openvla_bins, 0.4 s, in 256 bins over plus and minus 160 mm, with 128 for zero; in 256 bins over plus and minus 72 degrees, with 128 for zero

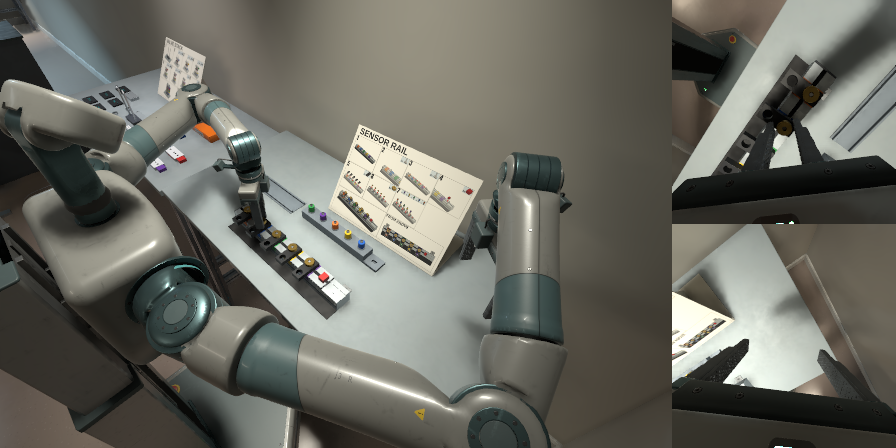R 283 115 680, 1 70 71, 7 71 -70, 128. L -230 -13 1049, 1 70 72, 1 -72 70, 35. Base. Camera 814, -1 -70 -71

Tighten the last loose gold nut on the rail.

128 128 128 128 128 128 255 128 128 128 127 69 68 70 128 128 128
